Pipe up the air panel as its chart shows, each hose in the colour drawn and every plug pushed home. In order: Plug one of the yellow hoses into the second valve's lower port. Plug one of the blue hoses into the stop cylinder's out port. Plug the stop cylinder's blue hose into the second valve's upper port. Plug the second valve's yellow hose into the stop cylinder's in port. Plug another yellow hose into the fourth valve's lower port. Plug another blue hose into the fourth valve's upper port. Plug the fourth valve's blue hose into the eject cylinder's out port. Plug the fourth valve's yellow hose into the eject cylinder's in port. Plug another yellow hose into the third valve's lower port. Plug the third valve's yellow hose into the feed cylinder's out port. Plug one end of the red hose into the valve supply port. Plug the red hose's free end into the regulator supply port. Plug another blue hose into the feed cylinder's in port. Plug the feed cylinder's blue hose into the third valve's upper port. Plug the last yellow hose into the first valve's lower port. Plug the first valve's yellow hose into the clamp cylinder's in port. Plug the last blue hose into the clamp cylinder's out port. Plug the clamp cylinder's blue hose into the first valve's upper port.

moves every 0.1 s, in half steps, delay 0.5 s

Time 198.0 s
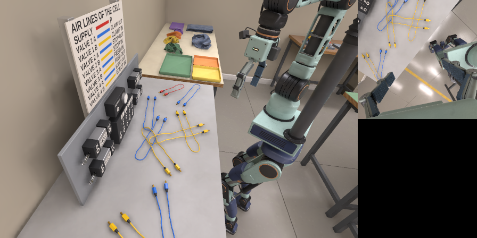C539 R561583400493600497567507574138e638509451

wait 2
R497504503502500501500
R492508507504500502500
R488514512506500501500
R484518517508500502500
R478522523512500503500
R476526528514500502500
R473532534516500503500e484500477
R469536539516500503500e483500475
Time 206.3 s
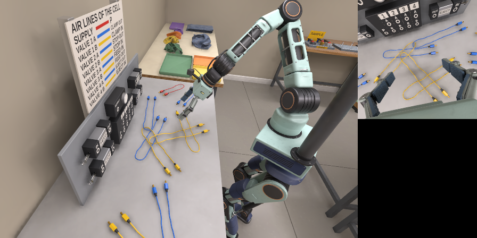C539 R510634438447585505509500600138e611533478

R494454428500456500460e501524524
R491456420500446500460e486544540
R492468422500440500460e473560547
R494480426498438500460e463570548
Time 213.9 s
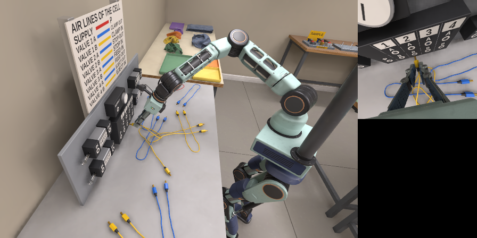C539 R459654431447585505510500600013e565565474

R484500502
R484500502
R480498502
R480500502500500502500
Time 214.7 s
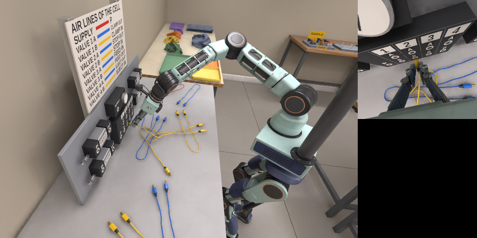C539 R456654432448585505510500600013e563568473

R478500504
R476500505501500506500
hold
hold
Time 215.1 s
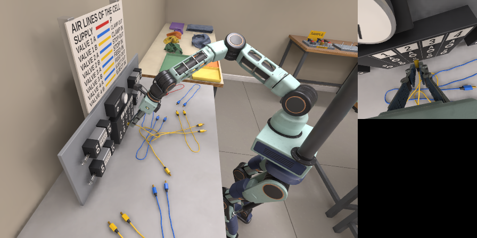C539 R453654432448585505510500600013e562569472

hold
hold
hold
hold
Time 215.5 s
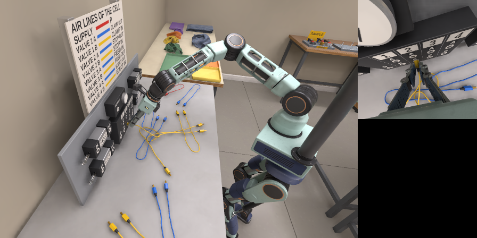C539 R453654432448585505510500600013e561569472

hold
hold
hold
hold
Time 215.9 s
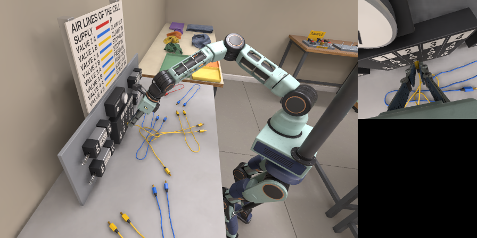C539 R453654432447585505510500600014e561569472

hold
hold
R494500501
R504500500
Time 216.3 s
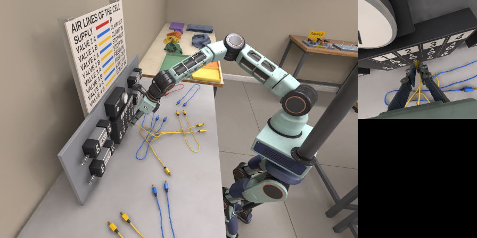C539 R453654432447585505510500600013e561569472

R506500499
R504500500500500500512
hold
hold
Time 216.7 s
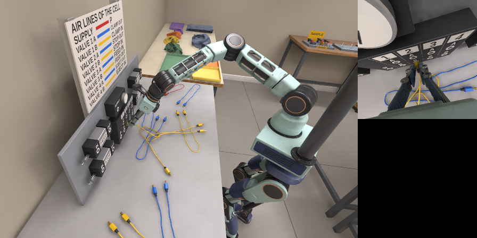C539 R453654432447584505510500600013e562569472

hold
R504496500
R516482498
R530464499e524476514
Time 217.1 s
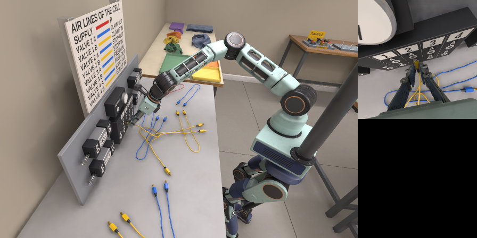C539 R453654432445584505510500600024e562568472

R553450506500504502500
R572444514500510502500
R573460526500514502500
R564484535500518502500e548462517
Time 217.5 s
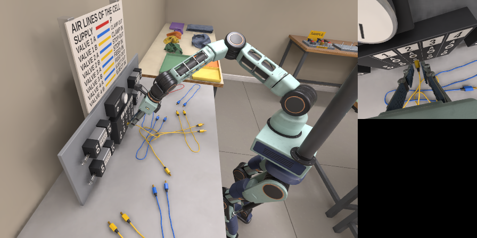C539 R454653431446584505510500600025e562568472

R561500548500522502500e544472517
R567504557502528502500e546472515
R572506571502534504500e550472513
R573508583503538506500e550474513
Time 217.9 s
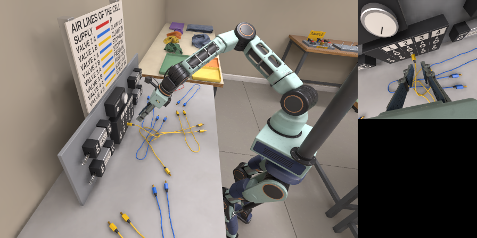C539 R466643434444583508515500599025e571558476

R562508592503540506500e539480510
R547508602505544506500e525488507
R524508608507548505500e505504506
R498508609507546505500
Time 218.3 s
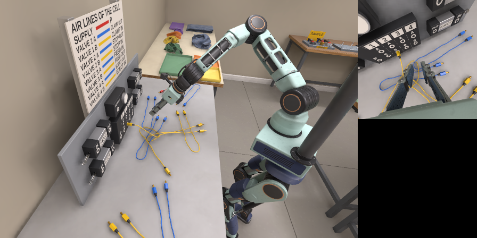C539 R482643447445581521536500593025e585549480

R467508600507542505500
R444506593506538503500
R427506586506534503500e435550491
R420506581504532504500e430558487
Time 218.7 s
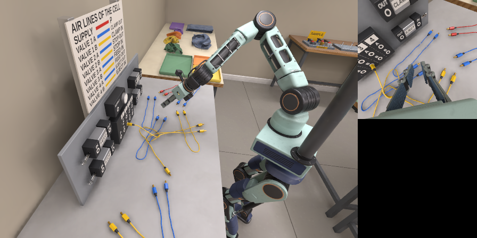C539 R493644465449578538560500580025e591546482

R420508577504530504500e427562480
R419510573506528503500e425568472
R438532557506522501500
R458550539504514502500
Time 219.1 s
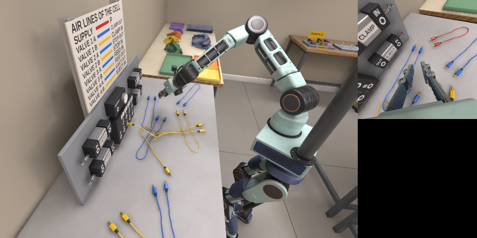C539 R482646490463574556583500555025e581555481

R476552519
R490540505502500502500
R498524498
hold
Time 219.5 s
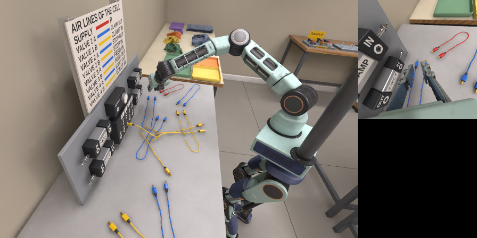C539 R468648504474572564592500538025e569565478

hold
hold
R497516494500502502504
R497532490500506502500
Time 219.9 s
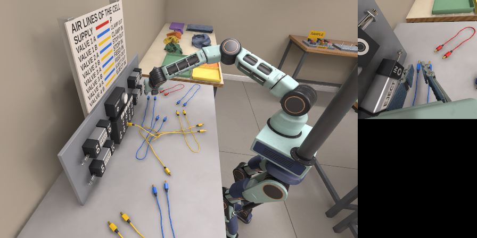C539 R464658508477571566594499533025e561575475

R495542494500506500500e483536494
R494540505500504500500
R495530513
R493514513
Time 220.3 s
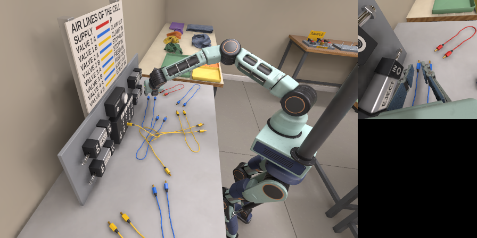C539 R464658508476571567594500534025e561576475

R497506510
R499504506
hold
hold
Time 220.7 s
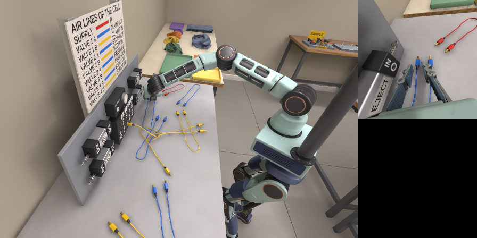C539 R463667507479571567595500530029e558582473

R500500500500500500471
hold
hold
hold
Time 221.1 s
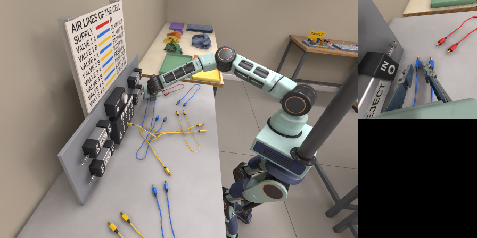C539 R462668509478571567595500530029e558584473

hold
hold
hold
hold
R504486485
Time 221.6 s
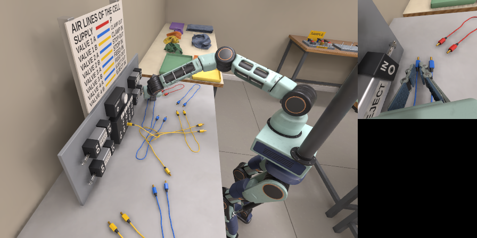C539 R462668509478571567595500530013e558584473

R509472471
R509460471
R508458481
R519452472500492500500
R533448456500484500500e541440522
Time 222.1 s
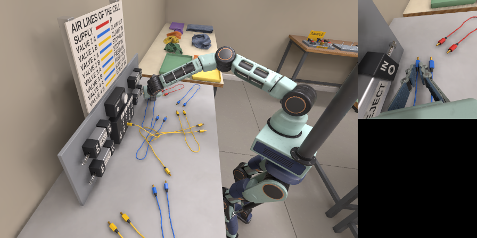C539 R462668509478571567595500530013e558584473

R541460451500480500500
R539478450500480498500
R544486439500476498500
R552484426500468498500e552448515
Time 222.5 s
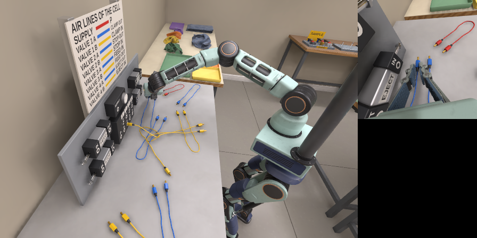C539 R464660503478570567595501531013e559577473

R557480413498462498500e558448516
R554480406498458498500e555448508
R543480397500456498500e546452501
R533480392500452498500e540460498
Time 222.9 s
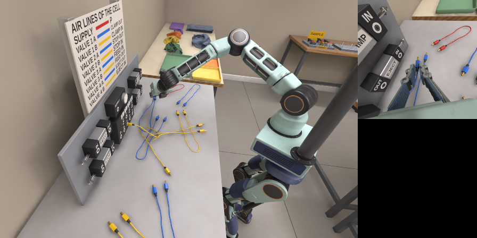C539 R473652492467570563589501545013e568565477

R512478390500450498500e530468495
R490476390498448498500e517478494
R466476391498450498500e501488492
R449478399498452500500
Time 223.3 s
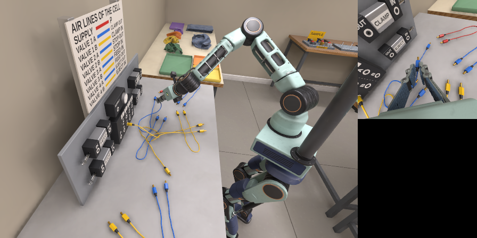C539 R486647470448570549569500573013e582551479

R438482408500454500500
R431488423500460500500
R425506456498476502500
R420520486498488502500
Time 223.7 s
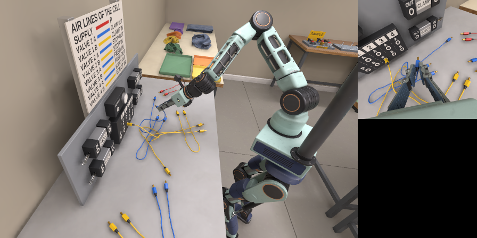C539 R485642446435571527538500593013e585545478

R434520503
R456510505
R478504504
hold
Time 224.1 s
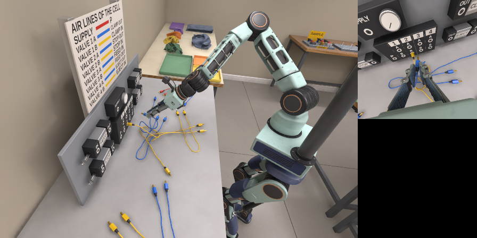C539 R472639431430571509512499599013e581546475

hold
hold
hold
hold
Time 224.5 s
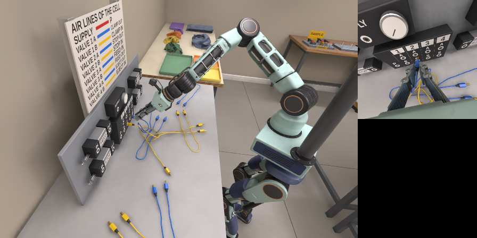C539 R460643431430571507509500600013e573553473

R500498500
hold
R494498501
R488500501
R484500502
R484500502
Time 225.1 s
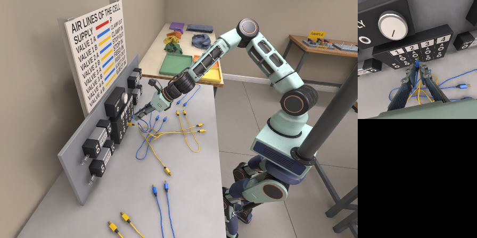C539 R460643431429571507510500600013e572554473

R484498502
R476498503
R472498503500500504500
R466500506501498508500
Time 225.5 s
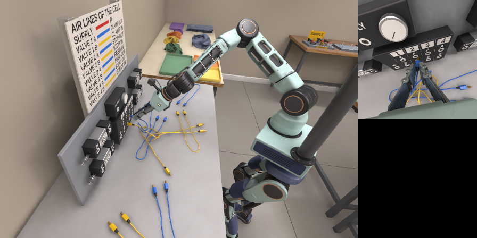C539 R458643431429571507510500600013e571554473

R465502508501498508500
R463504510
R465506510
R471504513
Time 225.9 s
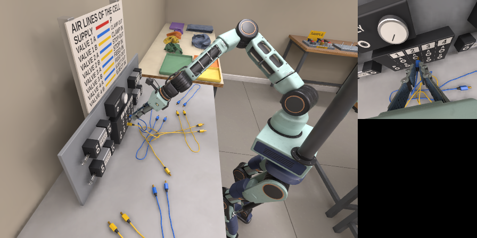C539 R458643431431572507510500599013e570554472

hold
R474504517503500506500
hold
hold
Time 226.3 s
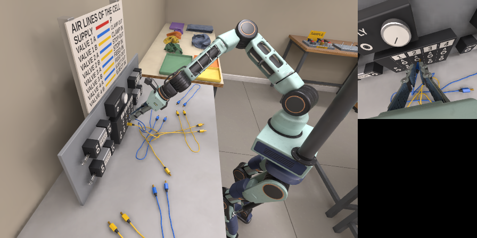C539 R456642430430571506510501600013e570555471

R486506516
R494506515503502508500
R499508512
R503506508501500506500
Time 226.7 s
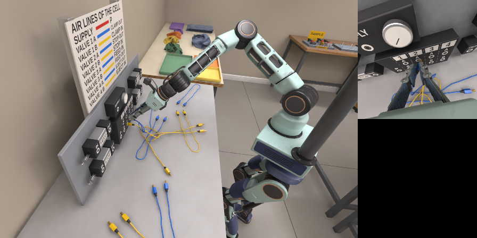C539 R455642430430571506509501600013e569555471

R500506504501500506500
R496504502
R490502501500500502500
R486500502
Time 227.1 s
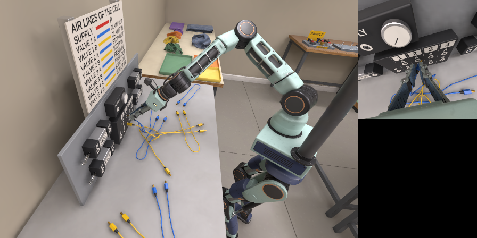C539 R455642431428569507510500599013e570556472

R482500504
R479500506
R477500507
R484508504500498502500
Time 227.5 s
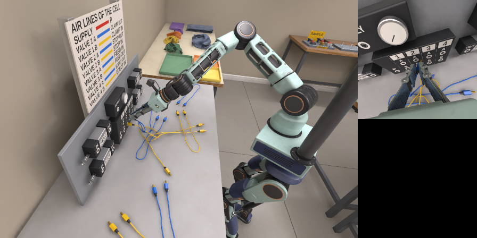C539 R456643431426567507510500599012e570556474

hold
hold
hold
R500500500
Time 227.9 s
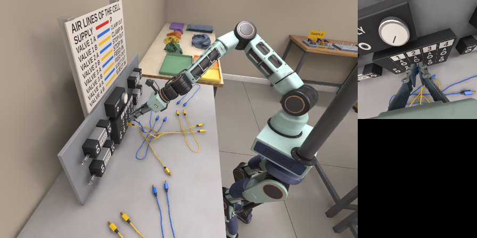C539 R454642431426567508510500599000e569557473

hold
hold
R513492511500502500500
R531484523500506498500
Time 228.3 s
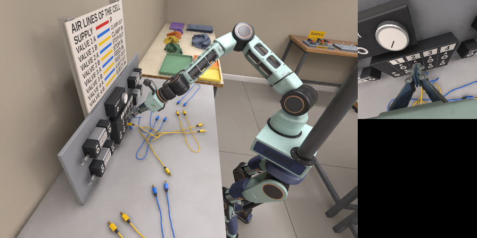C539 R452643432425566507510500600000e569558473

R544478537500510498500
R549476543500514498500
R548478551500522496500
R547482559499532494500
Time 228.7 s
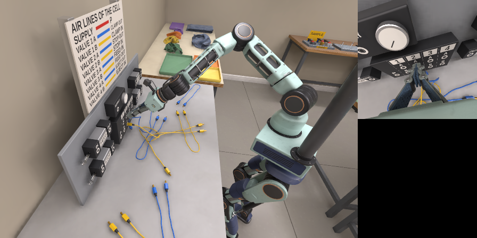C539 R452643432425566507510500600000e569557473

R544490572497544490500
R541494578495554490500
R541496582495560490500e492490485
R541496582495560488500e489498489
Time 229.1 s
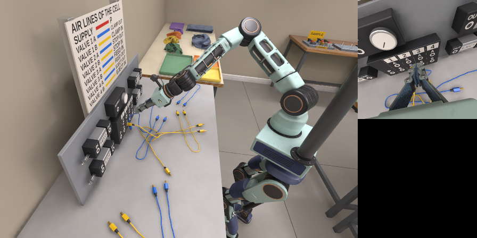C539 R461639439427567512517500599000e576552475

R539498582493560489500e487504489
R537500583493562491500e483510492
R531504581493562493500e478518498
R527508582491560495500e474526503
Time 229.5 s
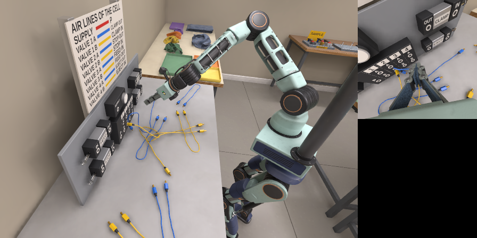C539 R470636454437571532546501589000e580545473

R521514584491558495500e474532505
R519516582492556497500e470540505
R517518581492556499500
R514520571492550499500
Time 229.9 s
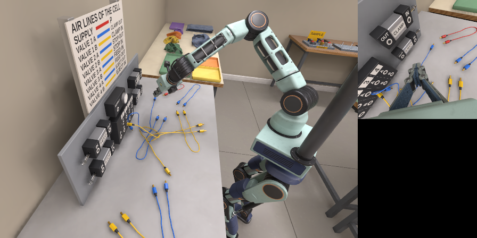C539 R479635472461577551580500560000e578546472

R508528533494536501500
R502538496498522500500
R497538472500510500500
R496536466
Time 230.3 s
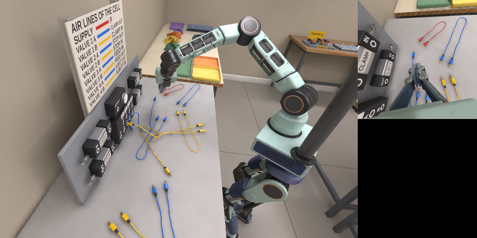C539 R484638490488582556598500520000e573553473

R496540462e485520496
R496542460
R496544460
R494544462
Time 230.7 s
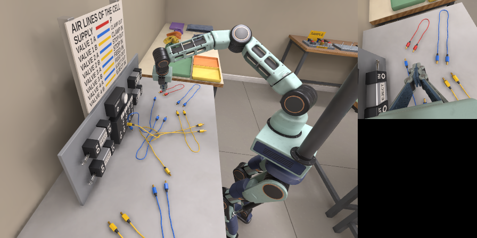C539 R486644498504585553600500492000e567561473

R494544466
R494542466
R497536470
R498528478500500500525e492518497
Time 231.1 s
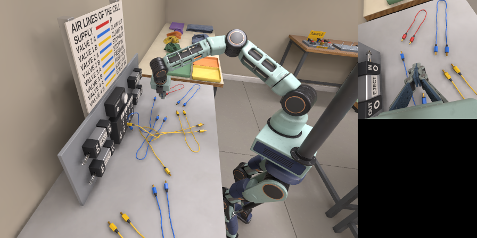C539 R485653490505585553599500490000e563565471

R499516490
hold
hold
hold
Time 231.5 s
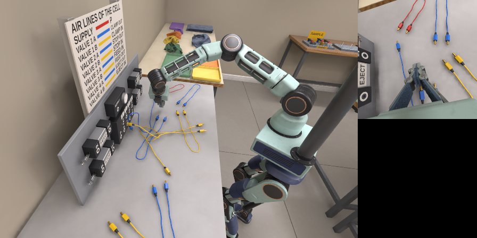C539 R484663481505585553600500490000e557570467

hold
R500496500
R500480500
R501462506
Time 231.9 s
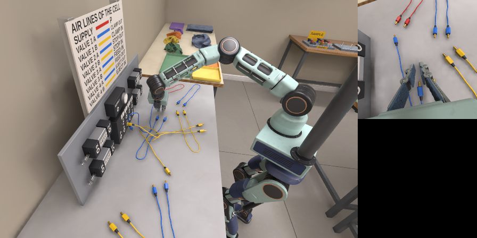C539 R483666479506585553599500490022e557572467

R505456530
R508462553
R508476555
R506490538e516498518
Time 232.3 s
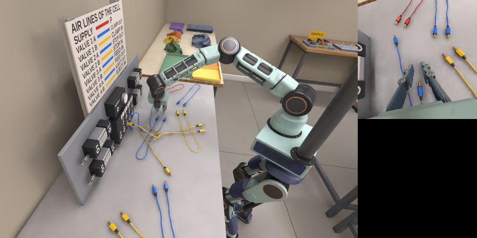C539 R483665479506585553600500490025e557572467

R502498518
R501500506
hold
hold
